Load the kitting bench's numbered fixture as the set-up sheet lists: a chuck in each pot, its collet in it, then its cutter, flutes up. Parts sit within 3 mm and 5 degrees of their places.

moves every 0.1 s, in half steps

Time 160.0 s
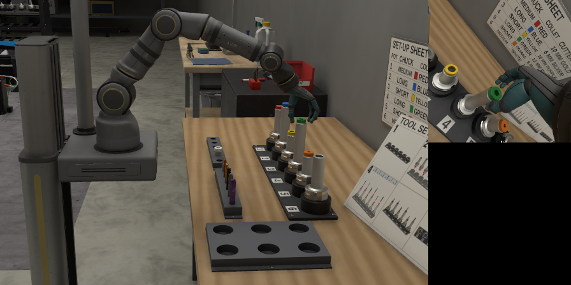C518 R572604632500600500598500518044t512511605i520568606m505568605e471535631

hold
R501492497
R501478497
R496468502500502500500
R491472508500504500500
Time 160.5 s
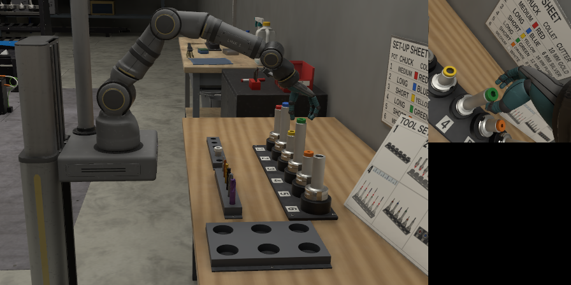C518 R571601632500600500598500518044t512511605i520568606m505568605e470534631

R474480520500508500500
R455490537500510500500
R432498555500510500500
R417508566500512500500
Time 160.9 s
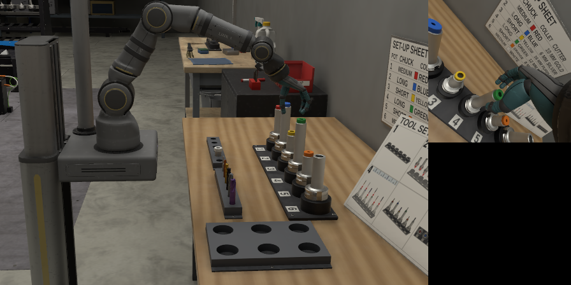C518 R564598638501600500599499512044t512511605i520568606m505568605e462530634

R410518573501512502500
R408524574501512502500
R408530574499512503500
R410536573499514503500
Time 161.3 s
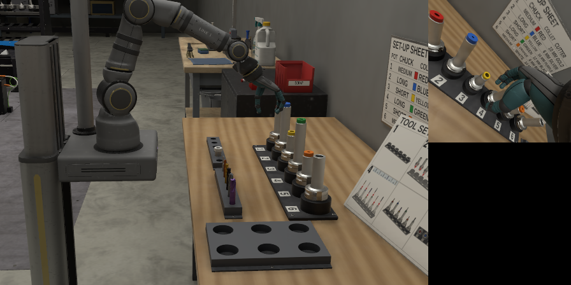C518 R546603652501600500600499504044t512511605i520568606m505568605e449525637

R411542573501514502500
R413546572501514502500
R416550568500514500500
R418556568500514500500
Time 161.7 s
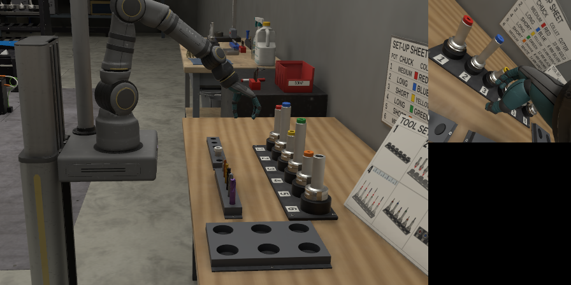C518 R529611666500600500600500495044t512511605i520568606m505568605e442523637

R423566563500514500500
R427574559501514502500
R437584551501514502500
R450590541503512501500
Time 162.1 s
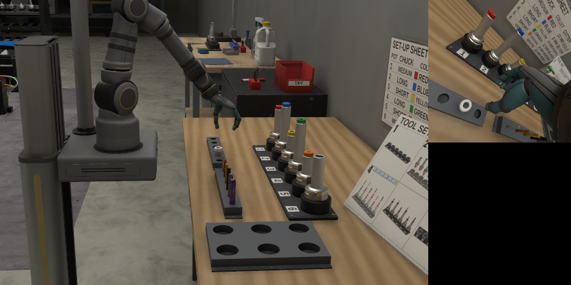C518 R515625678500600499599500486044t512511605i520568606m505568605e444524643

R467582525502512499500
R484564513
R495540504500506500500
R500518500
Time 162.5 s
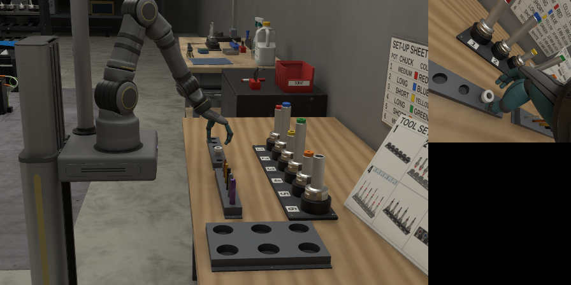C518 R510637681500600500598499481044t512511605i520568606m505568605e449528653

hold
R501500497
hold
R501502497
R501510497e499504513
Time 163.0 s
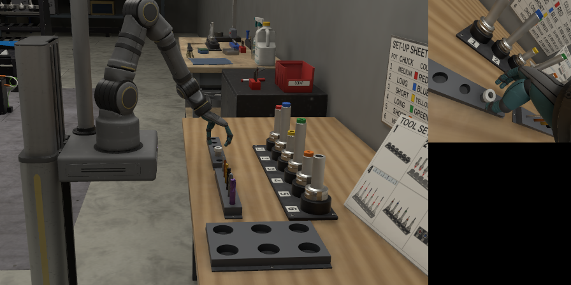C518 R510639681500600500598500480044t512511605i520568606m505568605e449528654

R501520497
R502526499
R502526499
R502516499
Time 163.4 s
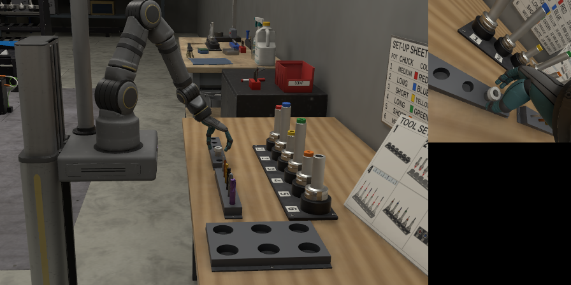C518 R510644681500600499598500480044t512511605i520568606m505568605e451530658

hold
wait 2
Rt500505500i500494500m500495500
hold
Rt500505500i500494500m500495500
